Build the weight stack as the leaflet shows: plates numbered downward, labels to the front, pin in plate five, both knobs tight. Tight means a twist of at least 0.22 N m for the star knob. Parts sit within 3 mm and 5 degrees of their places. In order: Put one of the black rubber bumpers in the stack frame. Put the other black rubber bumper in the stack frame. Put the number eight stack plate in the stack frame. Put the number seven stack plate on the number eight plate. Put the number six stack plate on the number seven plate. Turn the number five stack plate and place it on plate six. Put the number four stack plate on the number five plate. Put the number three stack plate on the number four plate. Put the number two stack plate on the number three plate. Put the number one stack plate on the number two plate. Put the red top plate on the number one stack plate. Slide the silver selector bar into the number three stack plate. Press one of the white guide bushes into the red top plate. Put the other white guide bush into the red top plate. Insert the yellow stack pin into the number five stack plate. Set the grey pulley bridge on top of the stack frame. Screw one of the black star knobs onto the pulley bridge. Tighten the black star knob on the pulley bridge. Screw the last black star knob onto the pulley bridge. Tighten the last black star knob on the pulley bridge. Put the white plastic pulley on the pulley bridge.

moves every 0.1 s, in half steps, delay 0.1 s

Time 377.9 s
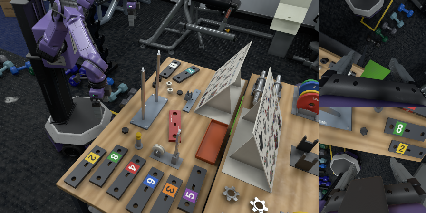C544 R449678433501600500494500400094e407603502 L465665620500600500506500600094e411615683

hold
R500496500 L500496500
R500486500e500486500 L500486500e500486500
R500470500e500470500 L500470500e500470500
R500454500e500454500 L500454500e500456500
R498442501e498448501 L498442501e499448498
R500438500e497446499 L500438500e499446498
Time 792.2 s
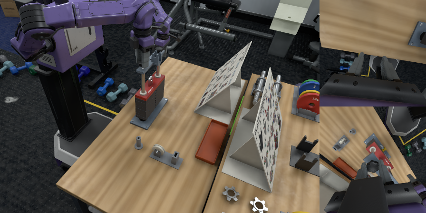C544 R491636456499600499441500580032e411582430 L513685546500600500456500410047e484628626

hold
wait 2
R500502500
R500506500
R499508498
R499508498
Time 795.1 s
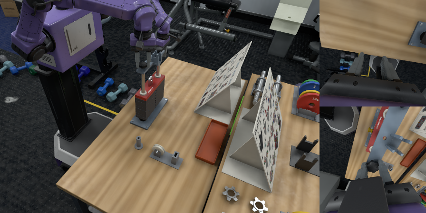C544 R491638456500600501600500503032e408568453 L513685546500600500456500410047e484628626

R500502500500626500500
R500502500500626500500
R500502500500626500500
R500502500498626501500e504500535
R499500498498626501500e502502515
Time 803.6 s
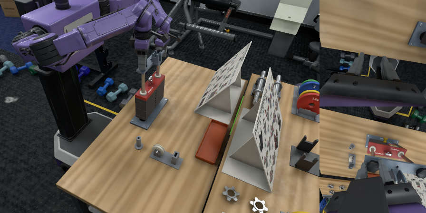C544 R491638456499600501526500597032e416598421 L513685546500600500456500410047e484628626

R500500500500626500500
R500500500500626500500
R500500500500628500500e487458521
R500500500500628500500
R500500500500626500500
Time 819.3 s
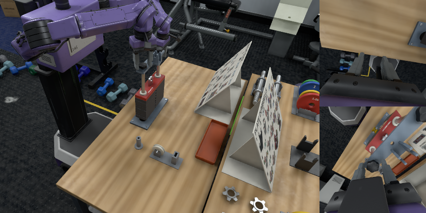C544 R491638456499600501580500560046e415594423 L513685546500600500456500410047e484628626

R500500500500370500500e516546484
R500500500500370500500
R500500500500370500500
R500500500500370500500e517548490
R500500500500368500500
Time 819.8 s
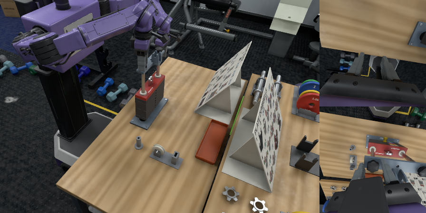C544 R491638456499600500502500600046e418601420 L513685546500600500456500410047e484628626

R500502500500368500500
R500502500500368500500e520548498
R500500500500370500500
R500500500500370500500
R500500500500382500500e517542506
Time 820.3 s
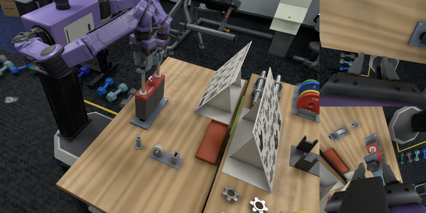C544 R491638456499600499416500554046e422612419 L513685546500600500456500410047e484628626

R498502501500402500500
R500502500500434500500
R500502500498466501500
hold
hold
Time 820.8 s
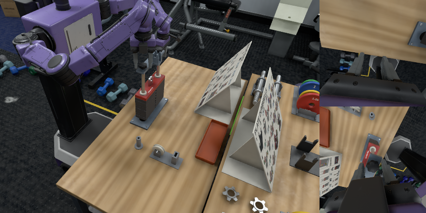C544 R491638457500600499401500489046e425620420 L513685546500600500456500410047e484628626

hold
R500500500500500500493
hold
R500500500500500500493
hold
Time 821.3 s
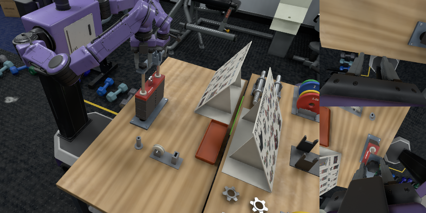C544 R491639457500600498401500488034e425621421 L513685546500600500456500410047e484628626

R500500500500502500493
hold
R500500500500500500493
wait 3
R500500500500504500500
R500500500500522500500
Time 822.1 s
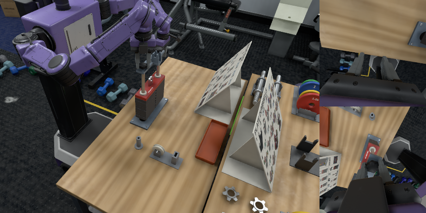C544 R491639457500600498401500488032e425620421 L513685546500600500456500410047e484628626

R500500500500546500500
R500500500500580500500
R500500500500606500500e489474493
R500500500500620500500
R500500500499626498500 L500500500
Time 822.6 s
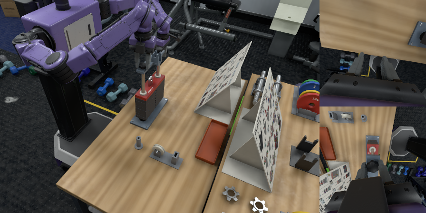C544 R491639456499600499408500539032e423616419 L513685546500600500456500410047e484627626

R500500500499626498500
R500500500500626500500e481456499
R500500500500626500500
R500500500500626500500
R500500500500628500500e483456507
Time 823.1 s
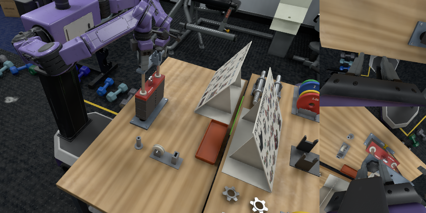C544 R491639456499600500471500596032e420608419 L513685546500600500456500410047e484628626

R500500500500628500500
R500500500500626500500
R500500500500626500500e485456513
R500500500500626500500
R500500500500626500500e487460517
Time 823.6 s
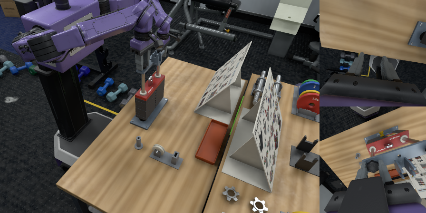C544 R491639456499600501571500570032e415595422 L513685546500600500456500410047e484628626

R500500500500626500500
R500500500500626500500e488460523
R500500500500626500500
R500500500500626500500e490460527
R500500500498628501500
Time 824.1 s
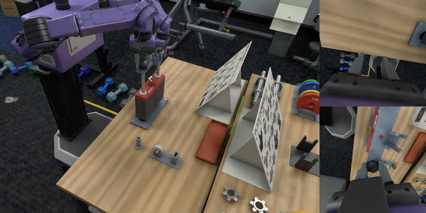C544 R491639456500600501599500490032e413588426 L513685546500600500456500410047e484628626

R500500500498628501500
R500500500500626500500e491462537
R500500500500626500500
R500498500500626500500e492466539
R500498500500626500500
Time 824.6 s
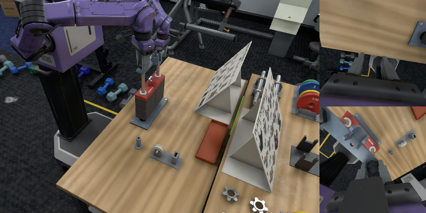C544 R491639457501600500538500407032e410577435 L513685546500600500456500410047e484628626

R500498500500626500500
R500498500500626500500e496470549
R500498500500626500500
R500498500500626500500
R500498500500628500500
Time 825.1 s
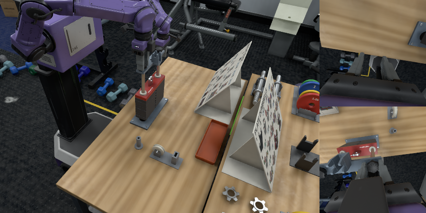C544 R491639457501600499444500417032e409570447 L513685546500600500456500410047e484628626

R500498500500624500500e498482554
R500498500500606500500
R500498500498580501500
R500498500498546501500
R500498500498522501500
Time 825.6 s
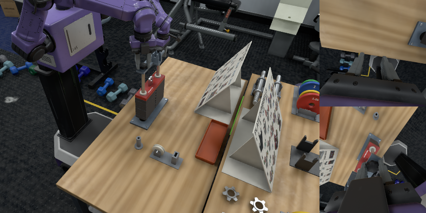C544 R491639457500600499401500483032e409568456 L513685546500600500456500410047e484628626

hold
hold
R500498500500500500500
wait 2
R500498500500518500500
R500498500500542500500
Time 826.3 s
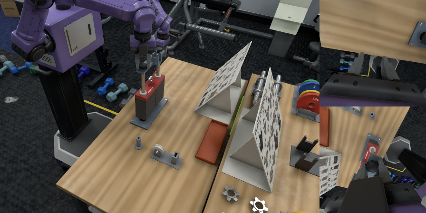C544 R491639457500600499401500489032e409567457 L513685546500600500456500410047e484628626

R500498500500572500500
R500498500500592500500e503494537
R500498500500588500500
R500498500498572501500
R500498500498544501500
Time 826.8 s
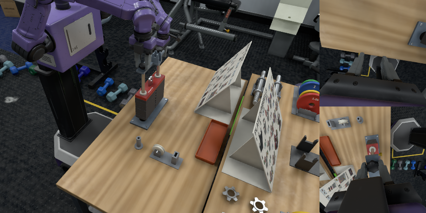C544 R491639456500600499410500543032e409566463 L513685546500600500456500410047e484628626

hold
hold
hold
R500498500500514500500
R500498500500530500500
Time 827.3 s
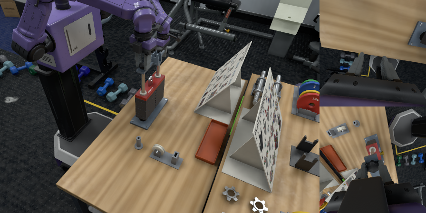C544 R491639456499600499417500556032e410566466 L513685546500600500456500410047e484628626

R500498500500552500500
R500498500499566498500
R500498500499564498500
R500498500500552500500
R500498500500532500500
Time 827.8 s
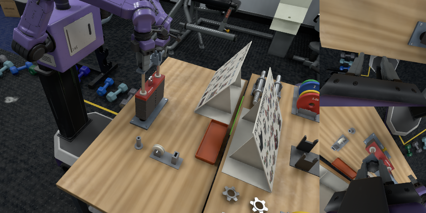C544 R491639456499600499444500583033e410567470 L513685546500600500456500410047e484628626

hold
hold
hold
R500498500500500500515
R500498500500500500514
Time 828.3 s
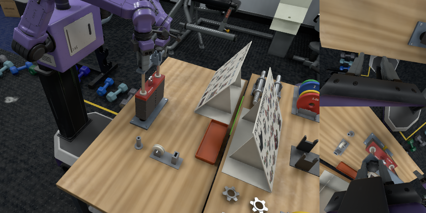C544 R491639456499600500452500588032e410567472 L513685546500600500456500410047e484628626

hold
hold
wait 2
R497500499500480500500
R497500499500454500500
R500500500500422500500
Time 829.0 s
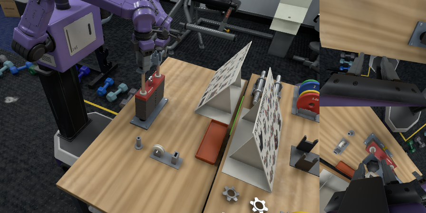C544 R491639456499600499442500582046e410567471 L513685547500600500456500410047e484628626

R500500500500396500500e493500451
R500500500500382500500
R499500498500380500500
R500500500500398500500
R500500500500422500500
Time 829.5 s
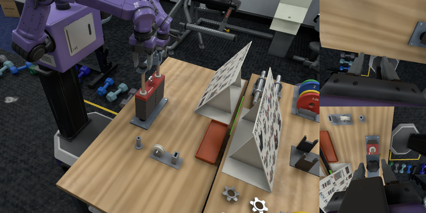C544 R491639456500600499401500512046e409567460 L513685546500600500456500410047e483628626

R500500500500454500500
hold
hold
hold
R500500500500500500491
